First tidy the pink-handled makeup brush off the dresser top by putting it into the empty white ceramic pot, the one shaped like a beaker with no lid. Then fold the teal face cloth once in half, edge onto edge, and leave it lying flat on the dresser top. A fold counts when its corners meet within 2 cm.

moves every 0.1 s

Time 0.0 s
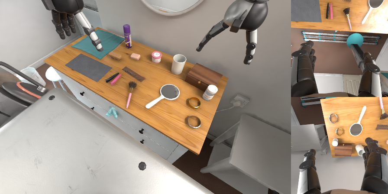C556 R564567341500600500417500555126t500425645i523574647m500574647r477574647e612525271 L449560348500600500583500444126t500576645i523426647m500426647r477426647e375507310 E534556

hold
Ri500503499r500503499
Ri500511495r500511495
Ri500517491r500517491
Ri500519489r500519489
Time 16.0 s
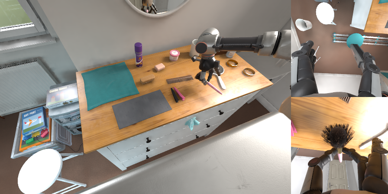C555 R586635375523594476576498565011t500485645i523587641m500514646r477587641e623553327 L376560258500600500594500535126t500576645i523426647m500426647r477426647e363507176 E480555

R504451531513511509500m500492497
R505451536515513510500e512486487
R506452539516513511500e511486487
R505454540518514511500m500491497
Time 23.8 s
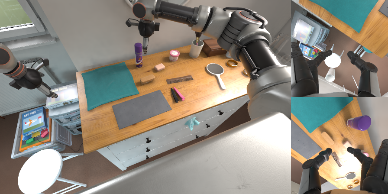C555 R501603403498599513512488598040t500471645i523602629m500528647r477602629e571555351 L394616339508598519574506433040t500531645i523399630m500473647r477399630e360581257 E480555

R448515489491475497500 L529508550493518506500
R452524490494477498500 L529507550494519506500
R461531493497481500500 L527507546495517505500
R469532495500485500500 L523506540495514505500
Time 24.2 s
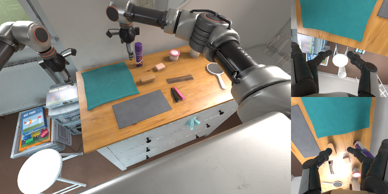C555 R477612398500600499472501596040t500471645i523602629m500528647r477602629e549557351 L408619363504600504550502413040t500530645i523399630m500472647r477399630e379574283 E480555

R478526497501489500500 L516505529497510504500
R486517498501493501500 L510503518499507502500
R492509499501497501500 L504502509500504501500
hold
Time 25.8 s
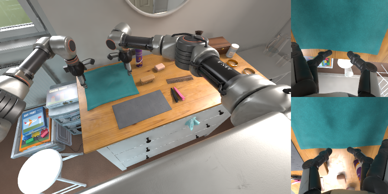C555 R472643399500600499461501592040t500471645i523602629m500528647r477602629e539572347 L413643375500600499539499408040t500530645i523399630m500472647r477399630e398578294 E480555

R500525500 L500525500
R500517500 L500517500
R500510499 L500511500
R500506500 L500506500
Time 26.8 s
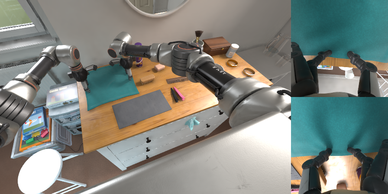C555 R472652400500600500462500593040t500471645i523602629m500528647r477602629e536577346 L413652376500600500539500408040t500530645i523399630m500472647r477399630e401581294 E480555

R500503500
Rt500505500m500495500 Lt500495500
Rt500505500m500495500 Lt500495500m500505500
Rt500505500m500495500 Lt500495500m500505500
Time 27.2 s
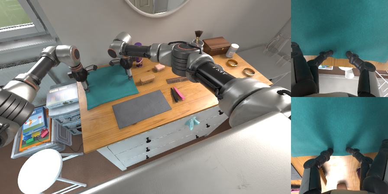C555 R472652400500600500462500593031t500475645i523602629m500524647r477602629e536577346 L413652376500600500539500408032t500525645i523399630m500476646r477399630e401581294 E480555

Rt500505500m500495500 Lt500495500m500505500
Rt500505500m500495500 Lt500495500m500505500
Rt500505500m500495500 Lt500495500m500505500
Rt500505500m500495500 Lt500495500m500505500
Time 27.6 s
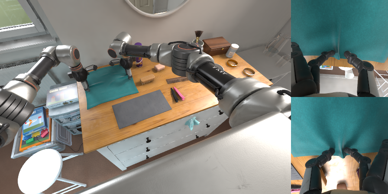C555 R472652400500600500462500593023t500479645i523602629m500520647r477602629e536577346 L413652376500600500539500408023t500521645i523399630m500480646r477399630e401581294 E480555

Rt500505500m500495500 Lt500495500m500505500
Rt500505500m500495500 Lt500495500m500505500
Rt500505500m500495500 Lt500495500m500505500
Rt500505500m500495500 Lt500495500m500505500
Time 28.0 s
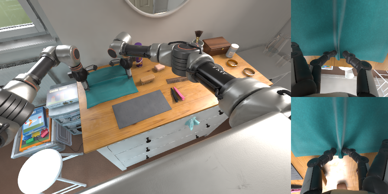C555 R472652400500600500462500593014t500483645i523602629m500514647r477602629e536577346 L413652376500600500539500408014t500517645i523399630m500485646r477399630e401581294 E480555

Rt500505500m500495500 Lt500495500m500505500
Rt500505500m500495500 Lt500495500m500505500
Rt500505500m500495500 Lt500495500m500505500
Rt500506500m500495500 Lt500494500m500505500
Rt500501499m500494499 Lt500496499m500506499
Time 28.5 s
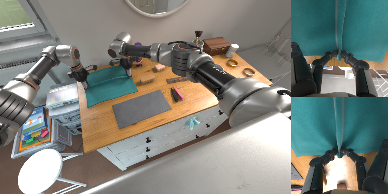C555 R472652400500600500462500593005t500488646i523602629m500510648r477602629e536577346 L413651376500600500539500408005t500512646i523399630m500490648r477399630e401581295 E480555

Rt500504498m500495498 Li500499499m500505498r500499499
Rt500511495i500498502m500484493r500498502 Lt500489495i500501501m500516493r500501501
Rt500518492i500495505m500475487r500495505 Lt500482491i500504503m500526486r500504503
R500500501t500521490i500494505m500471483r500494505 L500500501t500478489i500507505m500530483r500507505
R500495502500500501500i500493505r500493505 L500496502501500501500i500507506r500507506
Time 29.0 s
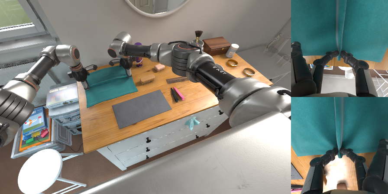C555 R472651400500600500462500593001t500489645i523598634m500508647r477598634e537577346 L413651376500600500539500408001t500511645i523404635m500492647r477404635e401581294 E480555

R498487503501500501500i500494505r500494505 L500487503502501501500i500506505r500506505
R497477503502500501500i500493505r500493505e507486505 L500477503502501501500t500480490i500507504r500507504
R497468505504500502500i500493504r500493504 L499469505503500502500i500507504r500507504
R496463508506500503500i500494504r500494504 L498463509506500503500e492489501
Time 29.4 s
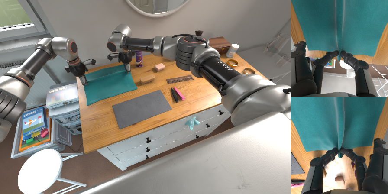C555 R471640402497600505462494592001t500489645i523589639m500508647r477589639e540572348 L413640378497600505538506408001t500511645i523412640m500492647r477412640e398577294 E480555

R495461512507500503500i500494504r500494504 L496461513507501503500i500507504r500507504
R494460517508500503500i500493504r500493504 L494460517508500503500i500507504r500507504
R492463518508500503500i500495503r500495503 L493462519508500503500i500507504r500507504
R492466519507500503500i500498501r500498501 L492466519507500503500i500505502r500505502
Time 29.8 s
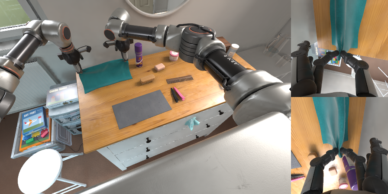C555 R468624409493598517463482591001t500489645i523583643m500508647r477583643e542565350 L410624385493598517537518409001t500510645i523419644m500492647r477419644e395571294 E480555

R493475515505500502500i500498501r500498501 L494475515505500502500
R495484510503500501500 L496484510503500501500i500503501r500503501
R498492506 L498492506
L499498503501500501500
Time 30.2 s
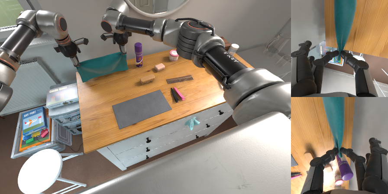C555 R466617413491598520463478590001t500489645i523582644m500508647r477582644e540561350 L408617389491598520537522410001t500510645i523422645m500492647r477422645e396565296 E480555

Ri500499500r500499500
R500500500
Ri500498500r500499500
Ri500497501r500497501
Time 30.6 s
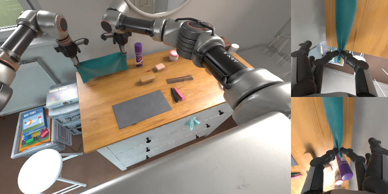C555 R466617413491598520463478590001t500489645i523580644m500508647r477580644e540561350 L408617389491597521537523410001t500510645i523422645m500492647r477422645e396565296 E480555

R501502497501500500500 L500501497
R502503493 L502502493
R505505487502500501500e519502504 L505505487501500500500
R508508479503500502500 L508508479502500500500
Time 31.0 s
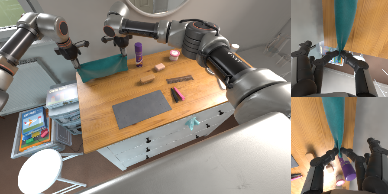C555 R468619409491597523463475590001t500489645i523578645m500508647r477578645e544562350 L410619385491597522537524410001t500510645i523422645m500491647r477422645e393568293 E480555

R511509473504500502500 L510509472504500501500
R512508469504500502500 L512508469505500501500
R513509468505500502500 L513508468505500502500e478518478
R513510468506500503500 L513509468506500502500
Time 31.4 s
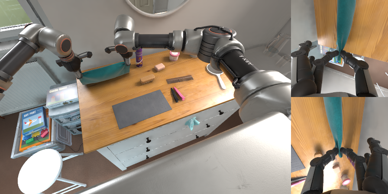C555 R473623396488594531464467587001t500490645i523578645m500508647r477578645e560566351 L415623372488595530536533413001t500510645i523422645m500491647r477422645e381575284 E480555

R513513469508500504500 L513512469508500503500
R513515470509500504500e529513495 L512514470509500504500
R512517471510500504500 L512517471510500504500
R511520473510500504500 L511520473510500504500
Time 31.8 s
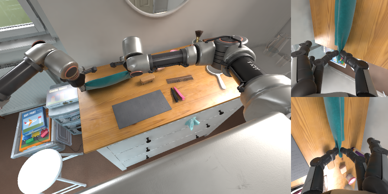C555 R478629383482588544467452581001t500490645i523578645m500508647r477578645e572572349 L420629359482588544534547419001t500510645i523422645m500491647r477422645e373582274 E480555

R510523475510500504500 L510523475509500504500
R509525478509500504500 L509524478508500504500
R507526482508499504500 L508524481508500503500
R507526485507500503500 L507525484507500503500
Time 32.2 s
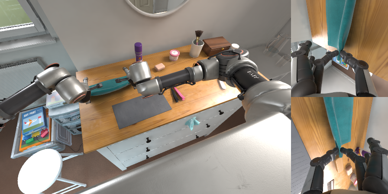C555 R482639374477580555470440574001t500490645i523578645m500508647r477578645e579583344 L424639350478581555531559426001t500510645i523422645m500491647r477422645e371588267 E480555

R506525486507500502500e506519490 L506525486506500503500
R505524488506500502500e505516491 L505524488506500503500
R504520491505500502500e504514492 L504519490505500502500
R503514493 L503513493503500501500
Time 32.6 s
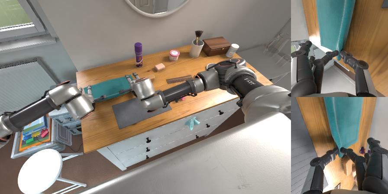C555 R484649369475575561472434569001t500490645i523578645m500508647r477578645e582590340 L426648345475575561529566431001t500510645i523422645m500491647r477422645e371594263 E480555

R502507496502500501500 L502507496
R500503499 L500503499
R500501500
hold
hold
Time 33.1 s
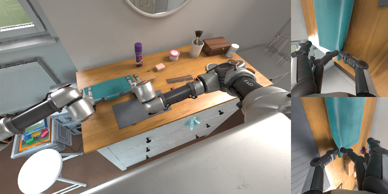C555 R484650369474574562472432568001t500490645i523578645m500508647r477578645e582592339 L426650345475575562529566431001t500509645i523422645m500491647r477422645e372596262 E480555

R500499500t500514492i500503499m500476486r500503499 L500499500t500486493i500497499m500525486r500497499
Rt500499498i500512494m500495495r500512494 Lt500501498i500488494m500506495r500488494
R500498500t500483500i500518490m500516499r500518490 L500498500t500518500i500482490m500485499r500482490
R500498500t500478501i500518488m500522500r500518488 Lt500522500i500482488m500479499r500482488
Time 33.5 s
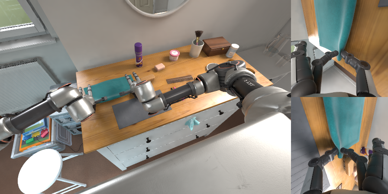C555 R484649369474574562472432568012t500484644i523591638m500513645r477591638e582592339 L426649345475575562529566431012t500516644i523409638m500486646r477409638e371595262 E480555

R500498500t500476501i500515489m500525501r500515489 L500498500t500524500i500485489m500476500r500485489
R500498500t500487501m500514501 L500498500t500513500m500486500
R501498499t500491500i500507494m500505500r500507494 L500498499t500508500m500495500e500503498
R502498496t500493500i500503497r500503497 L501497497t500506501
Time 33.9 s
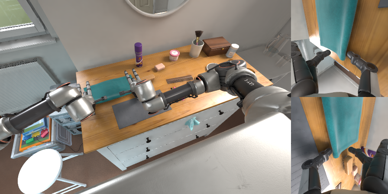C555 R484648369474574563472432568043t500471644i523601630m500532647r477601630e582592339 L426648345475575562529566431044t500530644i523398630m500468646r477398630e371595262 E480555

R503493493499500499500t500493500m500499500 L503492492t500506501
R505486489 L504486488t500504501
R508477489496500498500t500499501e507485505 L502477487496500499500t500499500
R511468492491500497500t500502500e508476508 L498467487491500497500
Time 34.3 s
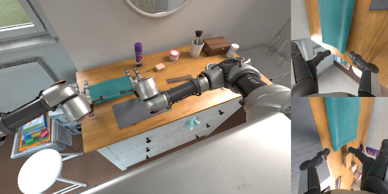C555 R487640364475577559471436571048t500465645i523602629m500531647r477602629e584589340 L427640339476577559529563428048t500534645i523398629m500469646r477397629e370593262 E480555

R513458498486500494500e508465512 L494458489486500495500
R514450503482500492500t500502500e506456514 L489451491482500493500
R514448505480500491500e504453513 L487448493481500492500
R513450504480500492500e501457510 L487450494481500492500
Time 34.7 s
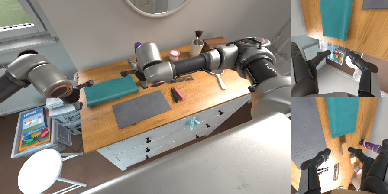C555 R493620364484592537465460585046t500467645i523602629m500531647r477602629e588572345 L423620335485591538534541415046t500533645i523398629m500469646r477398629e365582264 E480555

R511459503484500493500e500467507 L490460495484500494500
R507471502489500495500e497477505 L494473496489500496500
R504484501493500497500 L497486498494499498500e498487504
L498494500
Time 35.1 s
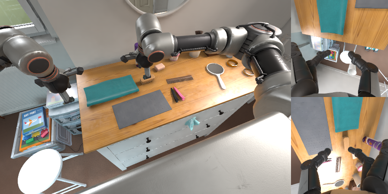C555 R496610365490597524463474589046t500467645i523602629m500531647r477602629e588561347 L420610333490596525537527411046t500532645i523398629m500469646r477398629e364574267 E480555

L499499501499500500500
hold
hold
hold
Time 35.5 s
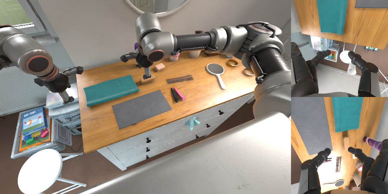C555 R496610365490597523463475589046t500467645i523602629m500531647r477602629e587561347 L420609333490596524536526411046t500532645i523398629m500469646r477398629e364573267 E480555

hold
hold
hold
hold
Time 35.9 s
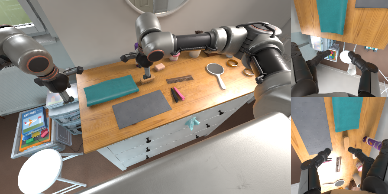C555 R496610365490597523463475589046t500467645i523602629m500531647r477602629e587561347 L420609333489596524537526411046t500532645i523398629m500469646r477398629e364573267 E480555

hold
hold
hold
hold
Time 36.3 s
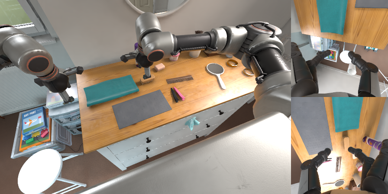C555 R496610365490597523463475589046t500467645i523602629m500531647r477602629e587561347 L420609333489596524537526411046t500532645i523398629m500469646r477398629e364573267 E480555

done
